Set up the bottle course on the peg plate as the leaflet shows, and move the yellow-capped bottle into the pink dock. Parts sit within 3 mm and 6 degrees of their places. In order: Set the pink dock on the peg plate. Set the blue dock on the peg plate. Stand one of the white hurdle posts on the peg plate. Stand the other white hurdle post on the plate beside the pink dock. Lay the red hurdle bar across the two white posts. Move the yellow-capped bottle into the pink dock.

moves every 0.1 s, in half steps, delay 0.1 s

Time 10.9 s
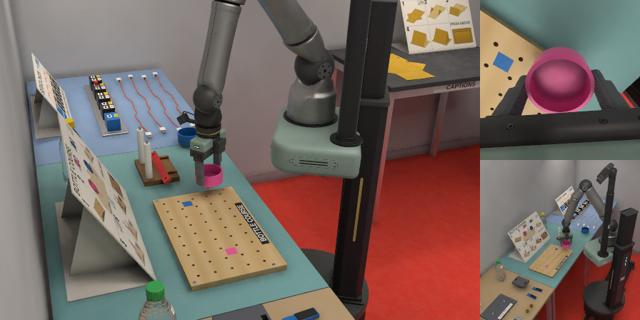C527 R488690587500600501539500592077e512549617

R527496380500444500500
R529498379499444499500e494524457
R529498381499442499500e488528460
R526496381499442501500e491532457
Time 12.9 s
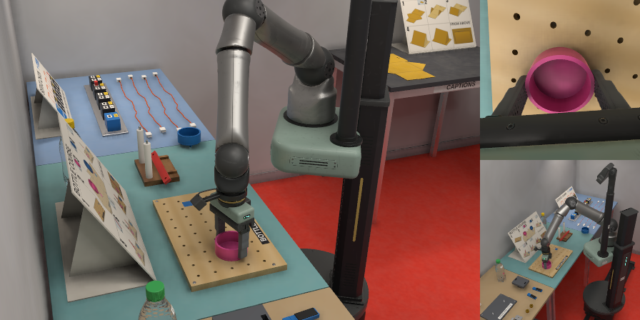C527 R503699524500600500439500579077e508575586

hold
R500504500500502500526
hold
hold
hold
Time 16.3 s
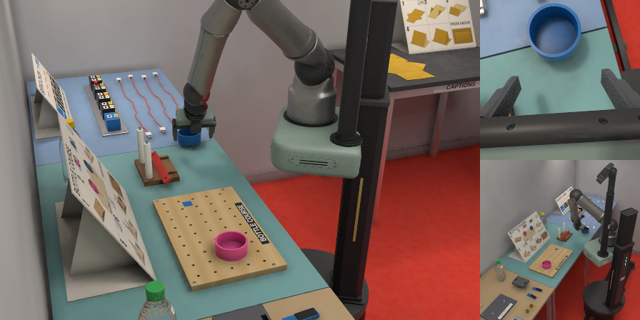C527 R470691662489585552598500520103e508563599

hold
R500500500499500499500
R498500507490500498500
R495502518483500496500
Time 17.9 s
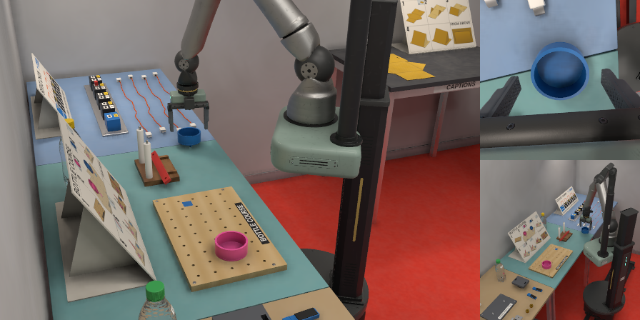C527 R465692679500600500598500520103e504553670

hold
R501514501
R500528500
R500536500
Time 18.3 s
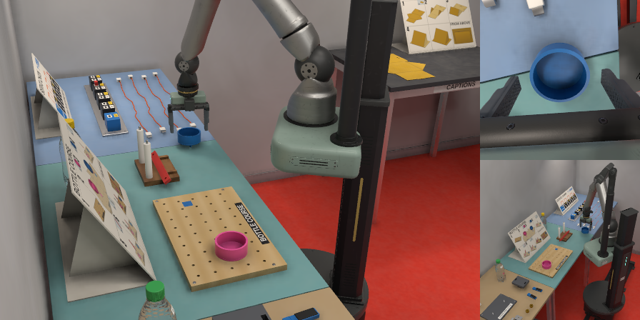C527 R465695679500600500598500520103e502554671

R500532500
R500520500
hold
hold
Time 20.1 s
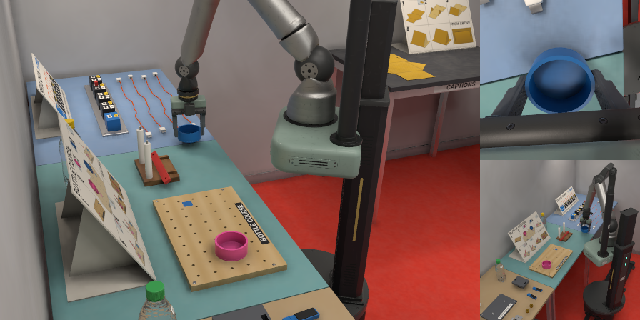C527 R465694677500600500598500521077e503552668

R506468398500472500500
R508480389500470500500
R507488384500468500500
R507488381500468500500
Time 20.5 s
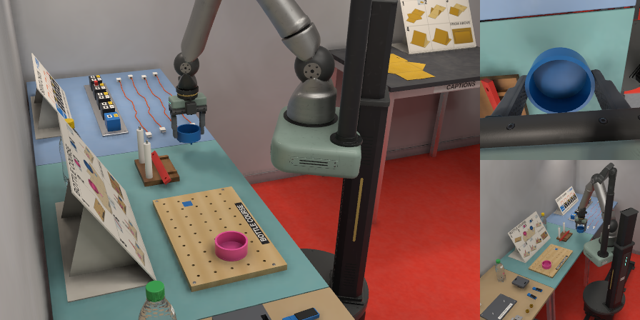C527 R467688654499600500591500541077e507548653

R509490383499470499500
R509494383499470499500e503500449
R507496384500468500500e500504449
R507498381500468500500
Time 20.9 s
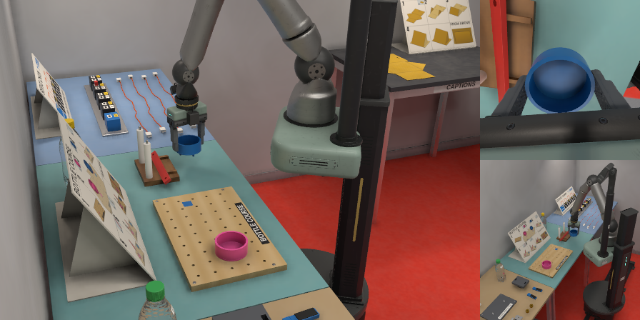C527 R469686628500600500579500562077e507547641

R507500381500470500500
R509504383500470500500
R507506384500470500500
R507506384497470500500
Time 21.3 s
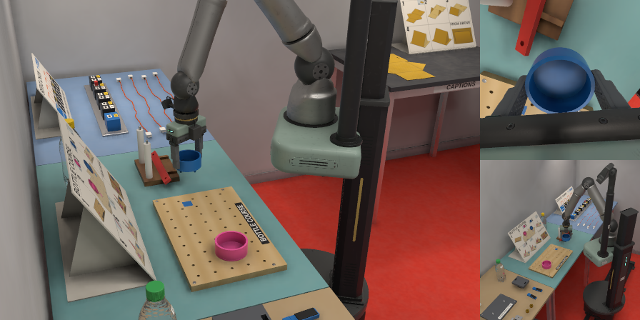C527 R471687602500600501562499578077e507550627

R507510387497468500500
R505516397500470500500
R504530429500480500500
R503538468
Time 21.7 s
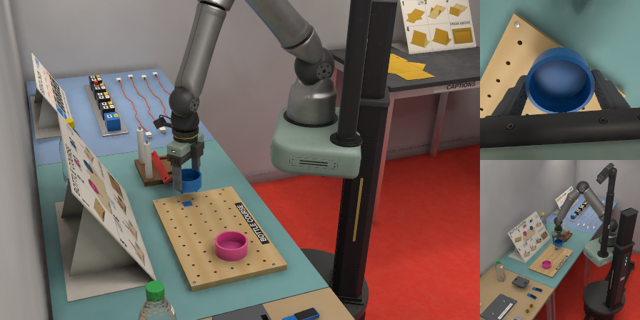C527 R472690579500600500543499590077e504556615

R501526492
hold
hold
hold
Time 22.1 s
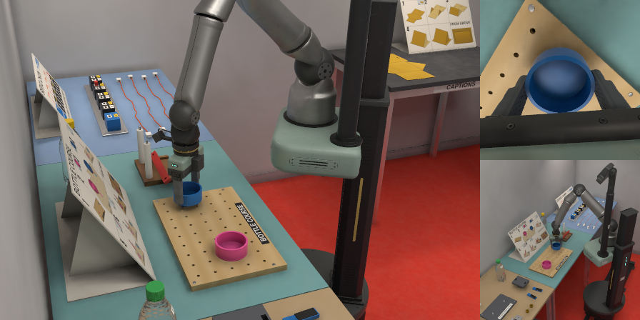C527 R473694577500600500542500591077e502559614

R500508500
R497516500
R497520500
R500522500e486514496
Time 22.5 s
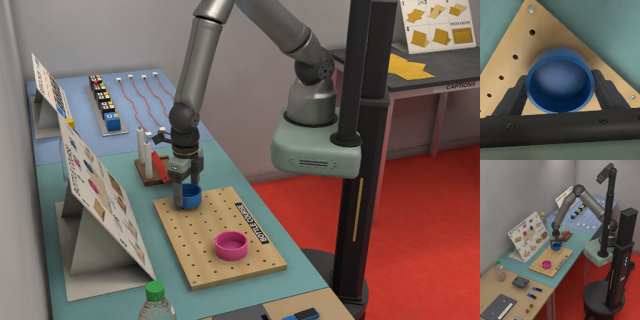C527 R472697577500600500542500591077e501561612

R500514500
hold
hold
R500504500500500500525
hold
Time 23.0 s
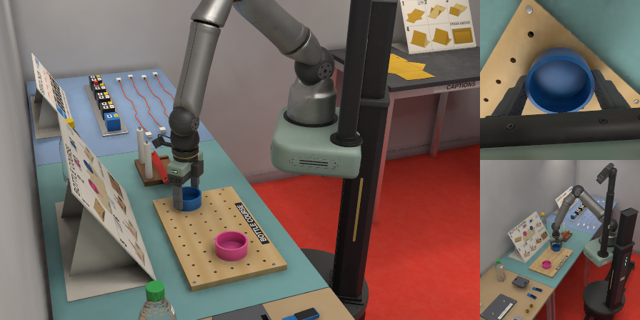C527 R472699577500600500542500591077e499562612

hold
hold
hold
hold
R500482500
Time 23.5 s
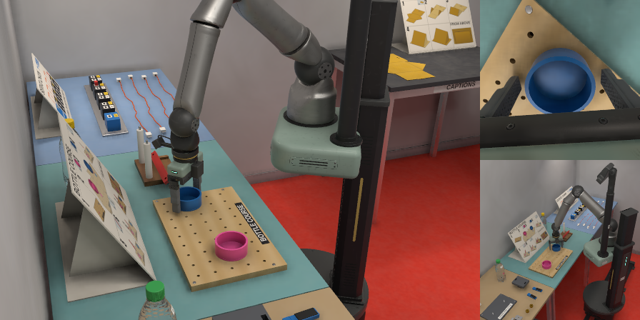C527 R472699577500600500542500591102e499562612

R500460503
R491434514500496500500
R479414524500488500500
R463404543500470500500
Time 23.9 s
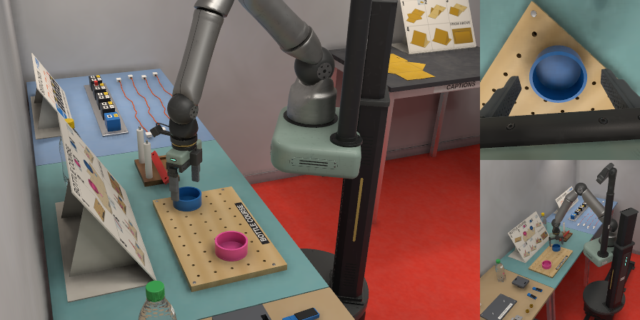C527 R470686579500600500538500592102e504554620

R451406559500454500460
R439422576500448500460
R429440586501448499471
R422466593501444499500
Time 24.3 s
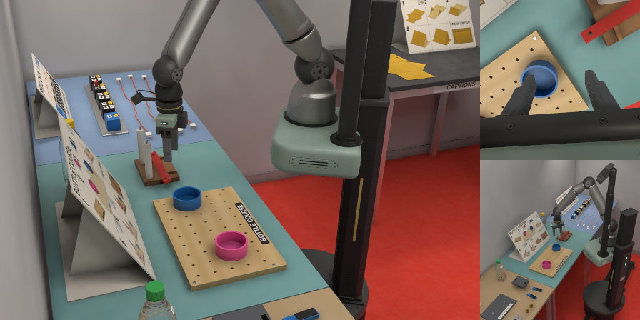C527 R457668595500600500502500600060e507547637

R422488593500442500500
R434504580500454500500
R451510559500468500500
R474508531500482500500
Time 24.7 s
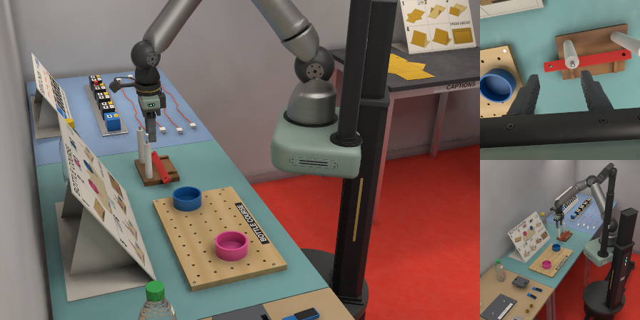C527 R443668612500600500467500595052e502551649

R492502509
hold
hold
R499526499
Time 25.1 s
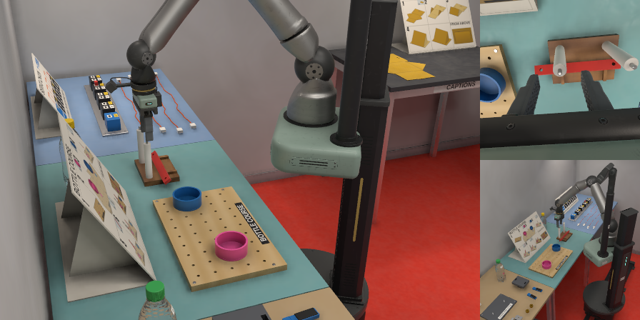C527 R442668613500600500465500594052e501551650

R497550497
R496562498e463532498
R499560501
R500552500
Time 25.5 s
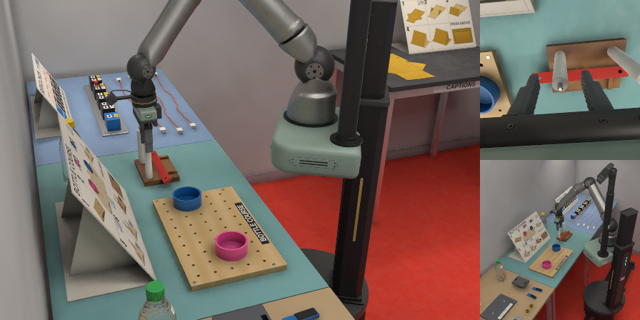C527 R441680613500600500465500594052e494557649

R500540497
R500520500
R500506500
hold
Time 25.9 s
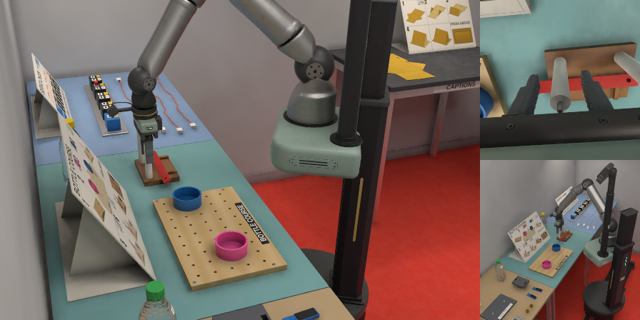C527 R441685613500600500465500594052e492560648

R500500500500500500460
R500500500500500500460
R500500500500500500460
R500500500500500500481
hold
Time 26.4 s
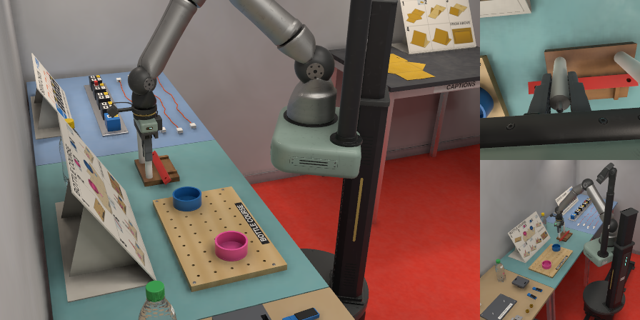C527 R441685613500600500465500594019e492560648

hold
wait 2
R500484500
R501468499
R504454489
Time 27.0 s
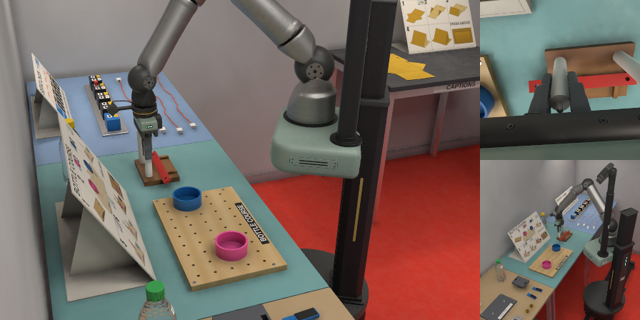C527 R441682613500600500465500594019e493558648

R510450472
R524454439
R537464409
R542476394
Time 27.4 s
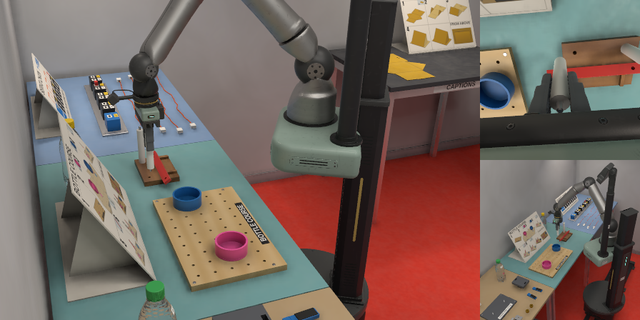C527 R446672600500600500465500594019e499553643

R542482391
R541490389
R542494388e501510443
R544500389e498516443
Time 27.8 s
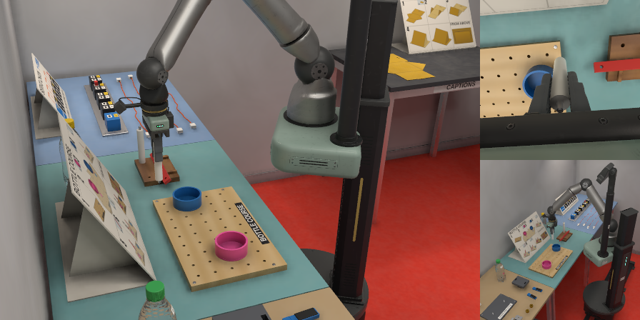C527 R456670576500600500465500594019e500554630

R544504389e498520438
R544510389e499524432
R542516391e500530431
R540524398e499536432
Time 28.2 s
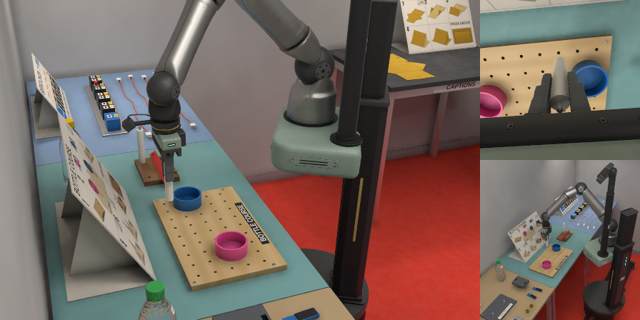C527 R465672552500600500465500594019e500559615

R535532410
R522540443
R509542476
R500526494
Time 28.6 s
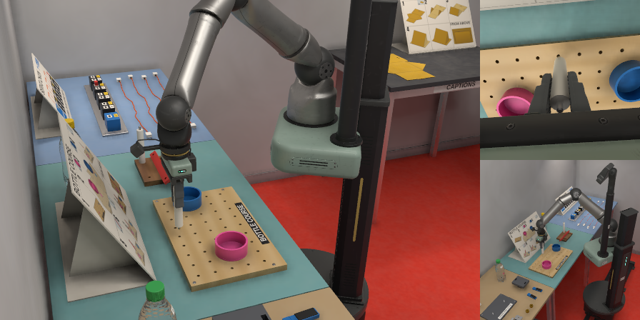C527 R471680539500600500465500594019e499567605

hold
R500500500
hold
hold
R501506501
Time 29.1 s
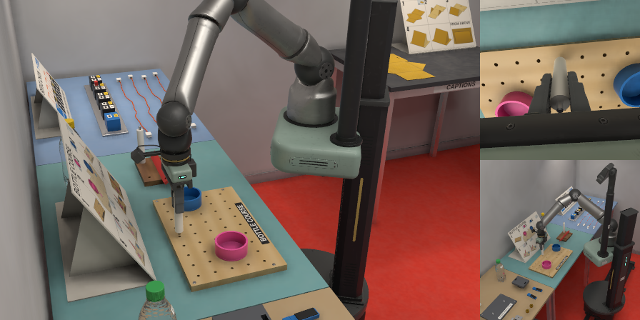C527 R471681538500600500465500594019e499567604

R501514501
R500522500
R500524500
R500516500
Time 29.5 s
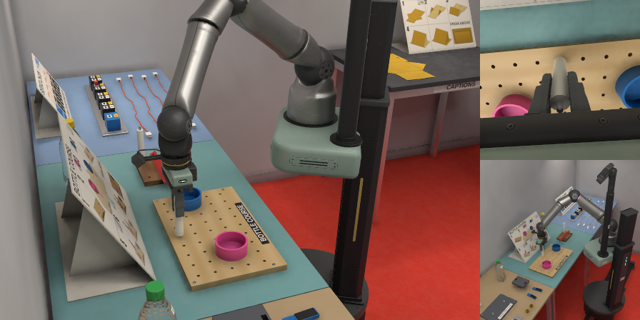C527 R471685538500600500465500594019e498569603

hold
hold
R500504500500500500533
hold
hold
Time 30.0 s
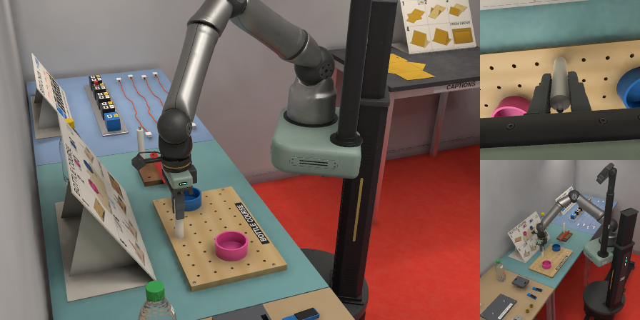C527 R471686538500600500465500594049e498570603

hold
hold
hold
R500468500
R500434500
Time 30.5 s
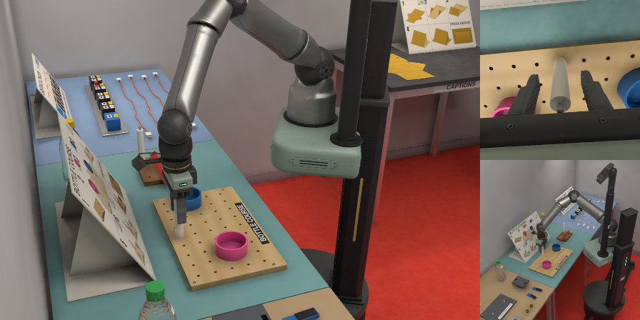C527 R471684538500600500465500594052e499568603

R500408503
R495404512
R480430550
R465468590
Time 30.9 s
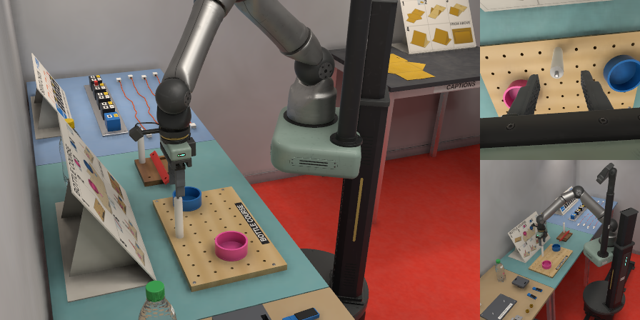C527 R469665543500600500465500594052e504558612

R458494612e494472572
R456504619e493478573
R454506620e496482568
R454506620e499484565
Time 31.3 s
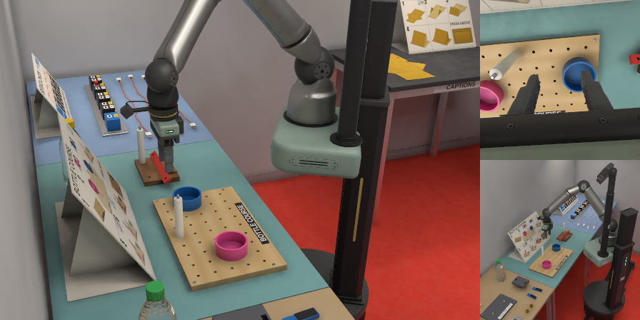C527 R459665569500600499465500594052e503553627

R454506620e497488564
R454506620
R454504620
R454506620
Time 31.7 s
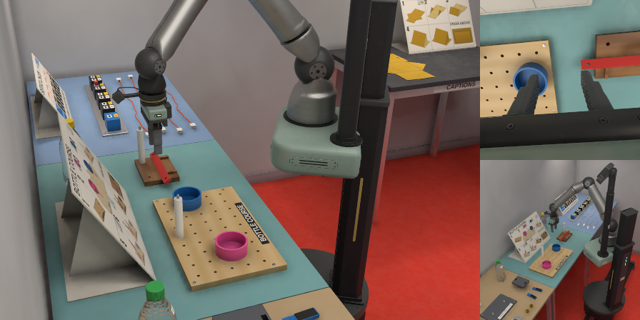C527 R450666592500600499465500594052e502551638

R454506620
R454506620
R453506619
R456506613
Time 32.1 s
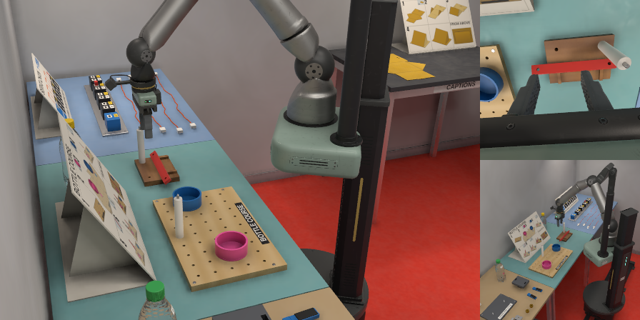C527 R438667621500600499465500594052e501552654

R466504594
R473502569
R486502536
hold
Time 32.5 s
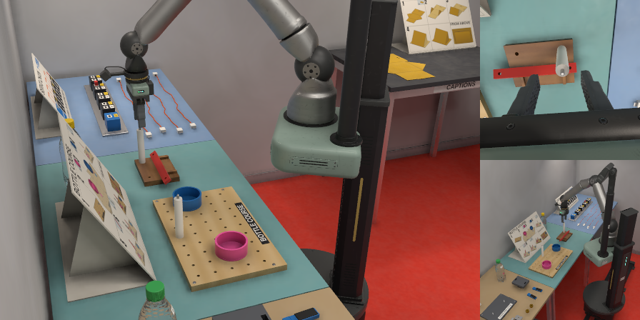C527 R433668637500600499465500594052e500553660

R500500500
hold
R500504500
R500524497
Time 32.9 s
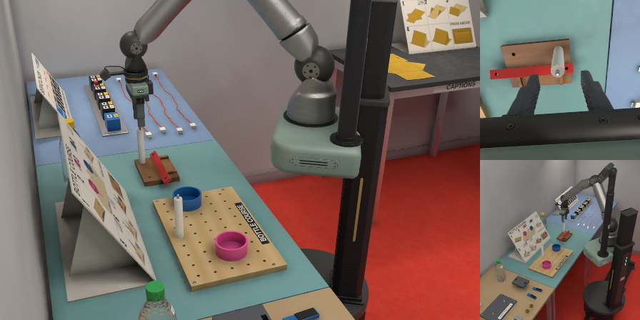C527 R433668637500600500465500594052e500554661

R499548496e474524504
R499560496
R500560497
R500552497
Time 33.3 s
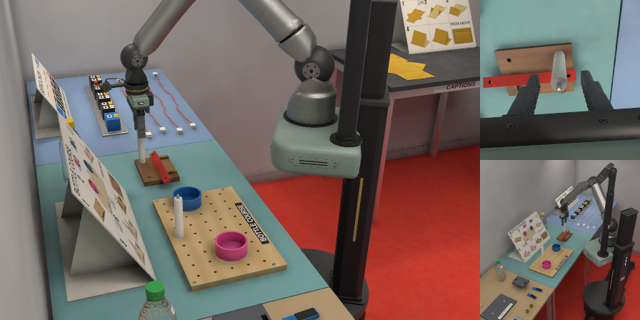C527 R432678636500600500465500594052e495558661

R499540499
R500520500
hold
hold
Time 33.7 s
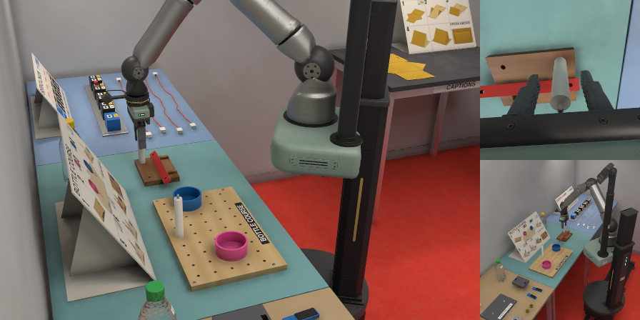C527 R432685636500600500465500594052e491562660

R500500500500500500460
R500500500500500500460
R500500500500500500460
hold
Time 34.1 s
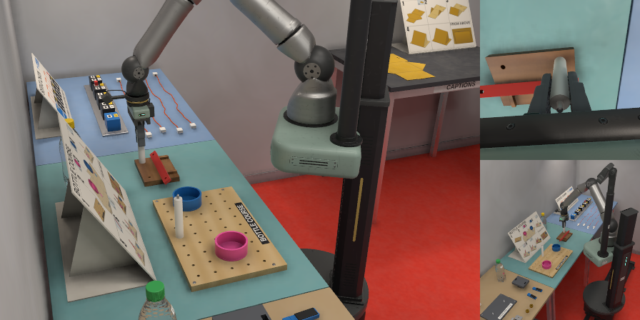C527 R432685636500600500465500594019e491562660

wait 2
R500484500
R501468499
R511452488
R523446472
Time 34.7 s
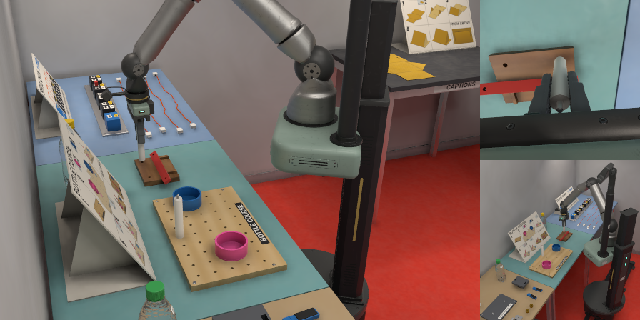C527 R433682636500600500465500594019e493560660

R550456445
R572470421
R582480409
R584486407
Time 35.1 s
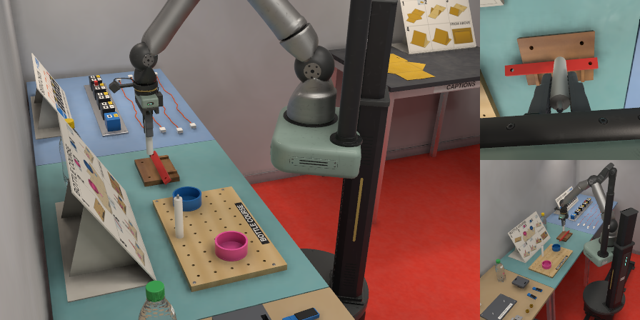C527 R443673625499600500465500594019e501552655

R581490407
R581490407
R584494407e527484458
R587496408e524488458
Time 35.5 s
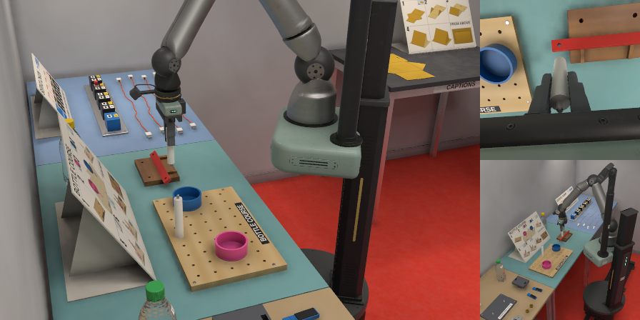C527 R463670602500600500465500594019e511545641

R584500407
R582502406
R581506407
R582508409
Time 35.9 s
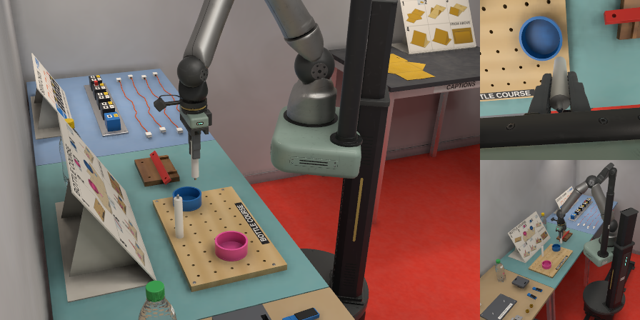C527 R482670582500600500465500594019e515544630

R584510407
R582512409
R578518413
R570526422
